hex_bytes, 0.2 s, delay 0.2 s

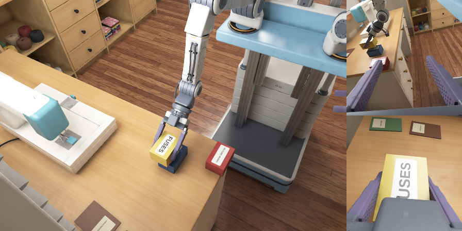R -70 777 492, -41 61 -68, -86 0 52, 68. L 479 611 555, -87 31 39, 46 18 87, 80. Camera 1651, -4 76 64, 100 5 0

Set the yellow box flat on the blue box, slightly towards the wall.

8007FF800800800800455800800800800800800000
